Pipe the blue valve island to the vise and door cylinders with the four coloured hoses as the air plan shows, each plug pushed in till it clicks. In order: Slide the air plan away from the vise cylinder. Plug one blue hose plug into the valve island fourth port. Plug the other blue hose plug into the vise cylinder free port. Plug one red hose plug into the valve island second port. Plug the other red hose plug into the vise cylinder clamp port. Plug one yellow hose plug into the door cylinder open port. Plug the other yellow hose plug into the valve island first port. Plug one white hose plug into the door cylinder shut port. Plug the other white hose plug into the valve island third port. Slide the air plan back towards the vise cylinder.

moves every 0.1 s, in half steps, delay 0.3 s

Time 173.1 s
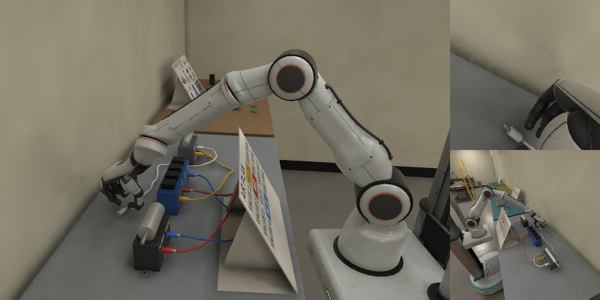C524 R426658486506599512409501541014t524541654i525592656m509561605r486557594l470555585e539541445

R499510503
R499510503
R500506500501498502500
R502502499
R502502499
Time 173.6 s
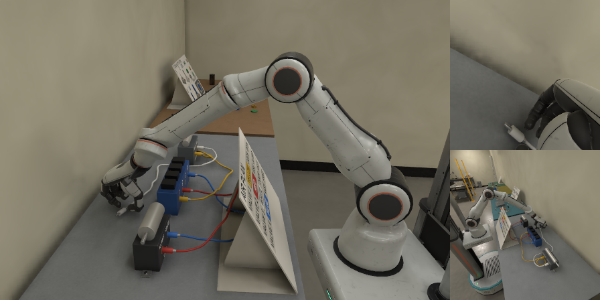C524 R425661487506599512409501540014t524541654i525592656m509561605r486557594l470555585e537542446

R502504499
R502504499
R502504499
R502504499
R502498499
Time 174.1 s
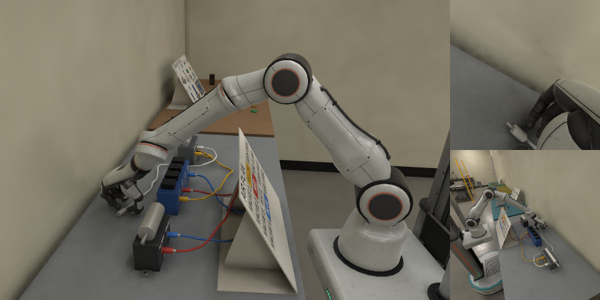C524 R425663487506599513408500540014t524541654i525592656m509561605r486557594l470555585e537543446

hold
Ri499500501
hold
hold
hold
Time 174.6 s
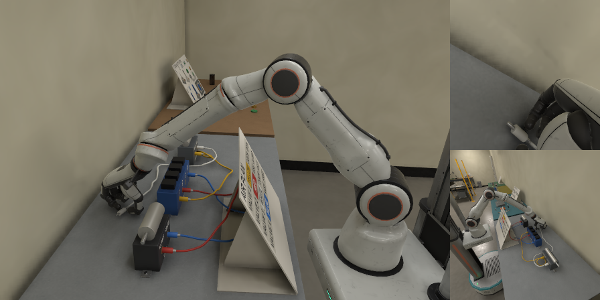C524 R425663487505599513408500540014t524541654i524591657m509561605r486557594l470555585e537543446

Rt500502500i500498500
Rt500505500i500495500
hold
Ri500495500
Rt500502500i500495500
Rt500502500i500495500
Rt500503500i500495500
Rt500503500i500495500
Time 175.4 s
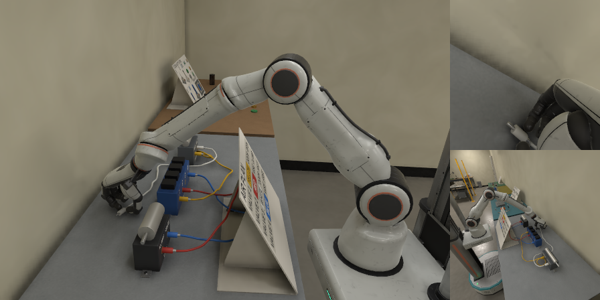C524 R425663487505599513408500540006t524546655i525586657m509561605r486557594l470555585e537543446

Rt500504500i500495500
Rt500504500i500498500
Rt500501499i500498499r500500499
Rt501503497i501496497m500500497r500500496l500501497
Rt501505497i501493497m500500495l501500496
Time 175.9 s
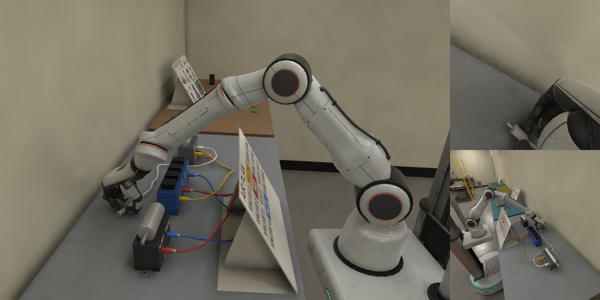C524 R425663487505599513408500540000t524550655i526582657m509561605r486557594l470555585e537543446

Ri501494497r500500496l501501496
Rt501506498i501494498m500500495r500500496l501501496
Rm500500496r500500496
Rm500500496r500501496l500501497
Rt501507497i501493497m500500496r500501496l500501497
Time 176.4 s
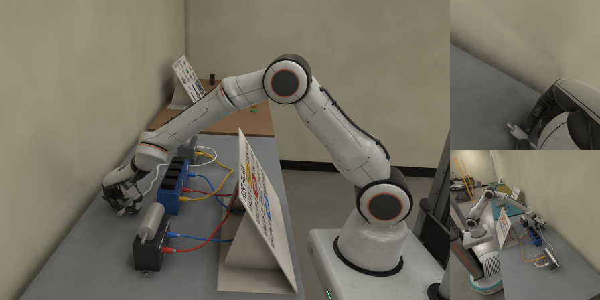C524 R425663487506599513408500540000t524550654i526580656m509561600r486557589l470556580e537543446

R504478505500502500500t502514494i503486493m500500496l500501497
R507452512500504500500t503522489i504479488m500501497r499501497l500501497
R512434534501510502500t503524488i504479487m500501497r499501497
R521436558501518504500t504524487i504478486m500501497r499501498l500501498
R527438573501524504500m500501497r500502498
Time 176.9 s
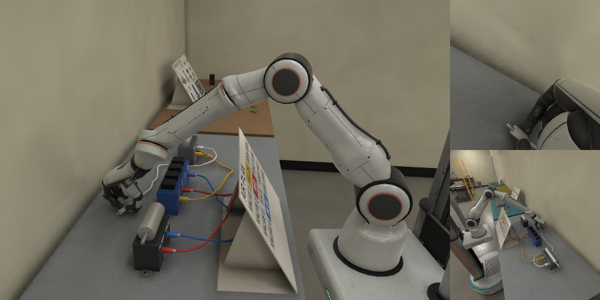C524 R425658488506599513409500541000t524551654i527579656m509562593r486558583l469558575e539541446

R531436580501526504500m500501498
R535440583503526503500r500502498
R539446588504526505500
R541454587503526503500
R544460590505526502500
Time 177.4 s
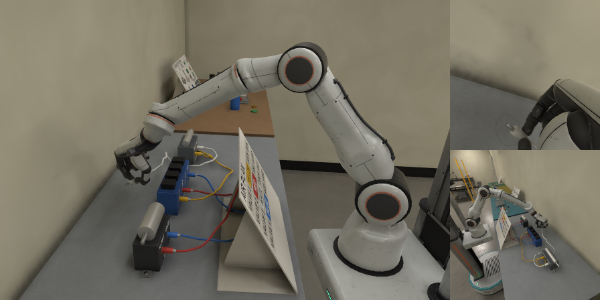C524 R432643505504599512418497558000t524552654i526579656m509564589r486560580l469559573e545536448

R548466589505526502500
R552472590503528503500
R558476589503528503500
R563484585505528502500
R569488579504530501500
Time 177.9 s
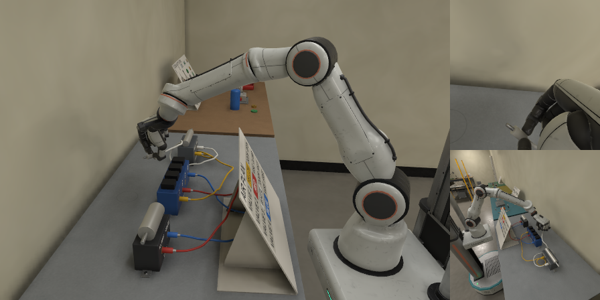C524 R445631532504599513437492578000t524552654i526579656m509564589r486561579l469559573e552534454

R575492571503532501500
R586496549500534500500
R594502519499536498500
R591510482497536497500
R587518451493534494500
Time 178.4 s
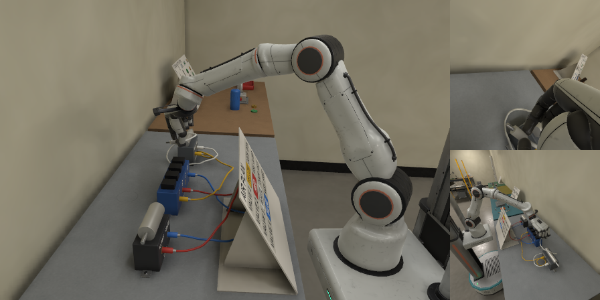C524 R465629552506599513463490592000t524552654i526579656m509564589r486561579l469559573e557532458

R571530431493530492500
R553540417493526492500
R531548410493524494500
R516554409493522494500
R504556418493518494500
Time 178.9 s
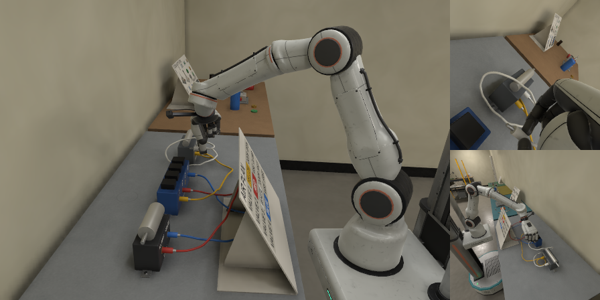C524 R486635539510599505491496600000t524552654i526579656m509564589r486561579l469559573e564527451

R498556430493512494500
R495554453494508496500
R497546475
R501530491
hold
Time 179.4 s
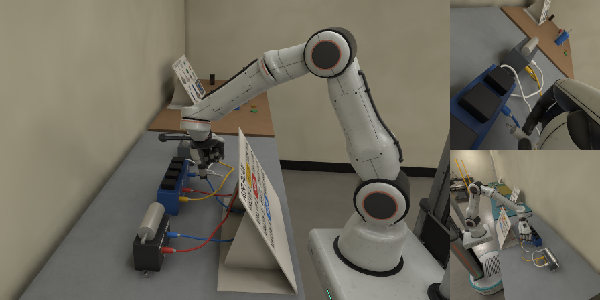C524 R487648520514599500506499600000t524552654i526579656m509564589r486561579l469559573e559528448

hold
R501498497
hold
hold
hold
hold
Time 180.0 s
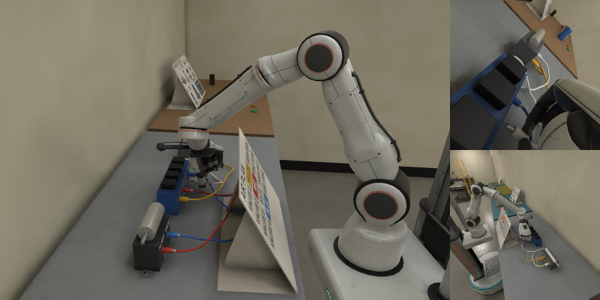C524 R487654518515599499507500600000t524552654i526579656m509564589r486561579l469559573e556530449

hold
R495498498t505522489i504480488l500500499
R489498498t505519491i504483491
R485500499t504517492i503485492
R485498499t504515493i503486493
R491498499t503514493i502487493
Rt503513494
Ri503488494
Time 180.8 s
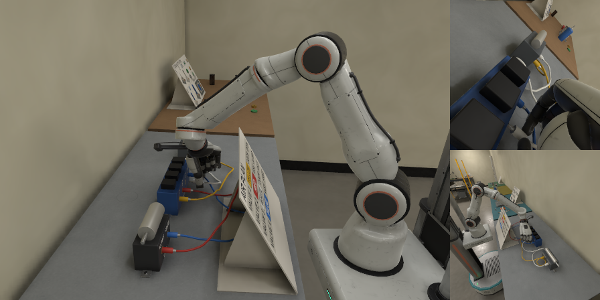C524 R484654518515599499506500600000t524552654i526579656m509564589r486561579l468559572e554531449

Rt503512494i502488494
Rt503512495i502489494
R501498497
R499500496
R495500498
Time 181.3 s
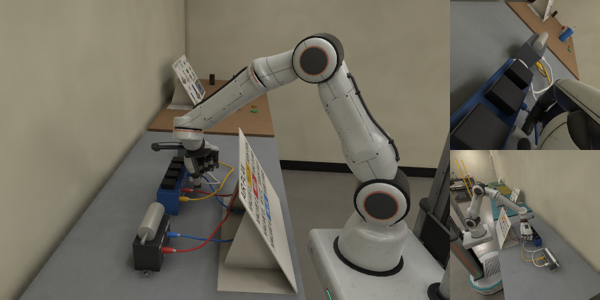C524 R483654518515599499506500600000t525552654i526579657m509564589r486561579l468559572e553531449

R494498500
R494498500
R496498499
hold
hold
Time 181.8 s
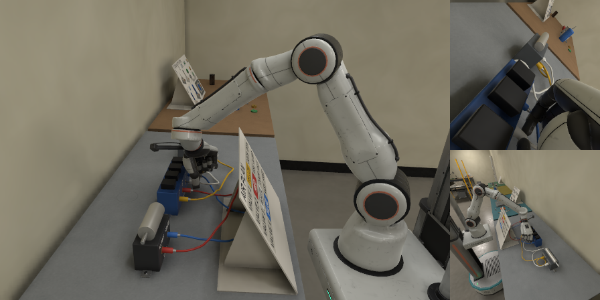C524 R482654518515599499507500600000t525551655i526579657m509564589r486561579l468559572e552532449

hold
R496496499t503517491i504484490m500500501r500500501l501500501
R489494500t504523487i505478486
R482496498t503524487i502477485
R481496494500500500500r499500499
R483496495t506524486m500500499
